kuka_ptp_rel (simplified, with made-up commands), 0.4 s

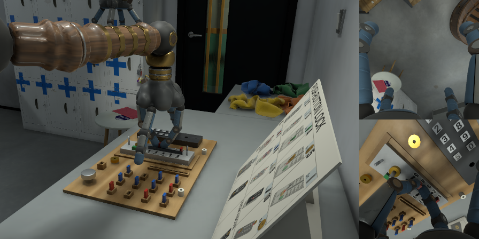R joints 19 75 -88 80 75 -89 76, 742 5 49, 0 0 -100, 97 -24 0, 2, tips 0 -10 179, 139 0 164, 0 11 179, -136 0 165. L joints -20 97 80 118 -101 -95 -10, 489 543 284, 0 0 -100, 0 -100 0, 195, tips 0 110 179, 110 0 179, 0 -110 179, -110 0 179. Torso joints 305. Camera 839 -767 402, -5 94 -34, 100 7 3

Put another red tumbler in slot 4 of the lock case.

R: GRIP(5.0)
R: SET_thumb({thumb_x 0.0, thumb_y -3.7, thumb_z 1.4})
R: SET_index({index_x 0.4, index_y 0.0, index_z -1.0})
R: SET_middle({middle_x 0.0, middle_y 4.3, middle_z 1.6})
